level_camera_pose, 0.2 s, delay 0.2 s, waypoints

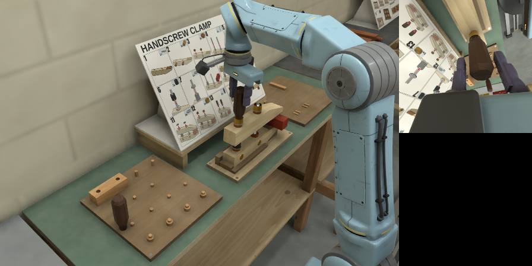R 92 444 820, 0 100 -1, 56 0 -83, 43. Base. Camera 665, 0 57 82, 100 0 0
R523611455500600499556500417043 B500500500

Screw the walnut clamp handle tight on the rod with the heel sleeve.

R521611451500600499599500487043
